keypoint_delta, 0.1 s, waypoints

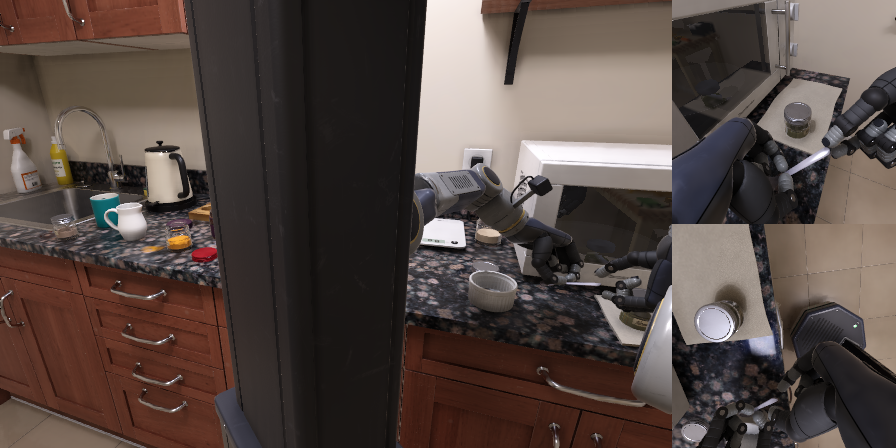R 431 293 508, -37 49 79, 20 87 -45, 9, tips 15 29 124, 15 64 126, 6 43 74, -10 40 66, -22 40 59. L 409 330 566, 22 83 -52, -92 0 -39, 0, tips 18 -35 107, 19 -52 108, 7 -45 67, -10 -42 59, -22 -40 53. Base. Camera 409, 0 35 94, 100 1 0

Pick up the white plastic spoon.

R496515513495487505498496504t500500500i499501500m500500500r500499499l500500500 L500501501496499497504499501t501495497i501504498r500500501l501500501 B500499500
